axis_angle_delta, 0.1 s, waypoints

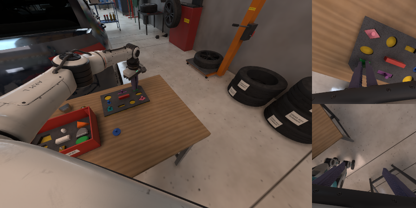R 337 -380 333, 0 0 -100, 0 -100 0, 128. L 648 331 32, 5 12 -99, -96 30 -1, 11. Base. Head 17 49. Camera 144 23 521, 62 19 -76, 30 -96 0

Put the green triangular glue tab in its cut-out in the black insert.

left position: 0.0 0.0 -0.1; rotation: 0.37 0.14 0.92 0.1; gripper: 0.0
base: 0.0 0.0 0.0
head: -0.1 0.0
